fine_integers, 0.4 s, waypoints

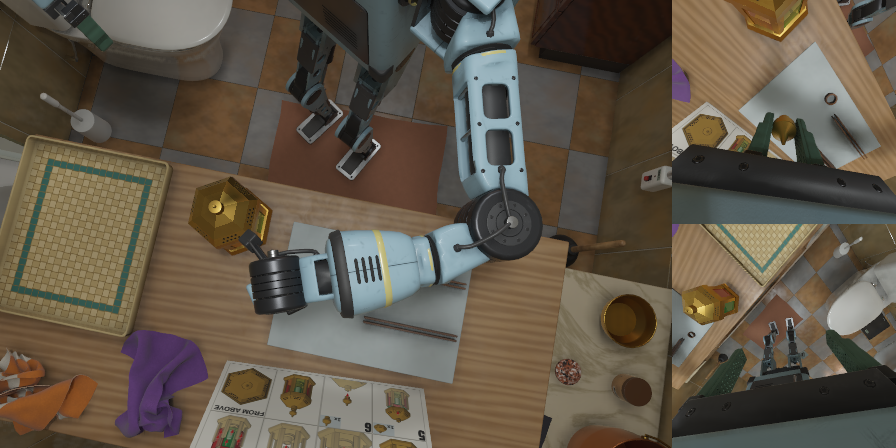R 414 -123 429, 0 0 -100, 0 -100 0, 110. L 490 335 192, 0 0 -100, -93 37 0, 29. Base. Camera 431 386 1028, -9 -8 -99, -68 73 0
41387,-12281,42885,31414,3,11,11000,49008,33519,19213,-17589,25960,24,2861,0,0,0

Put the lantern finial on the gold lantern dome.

41410,-12261,42873,31418,2,16,11000,48355,19748,25827,-21441,22944,44,2376,-6,10,1
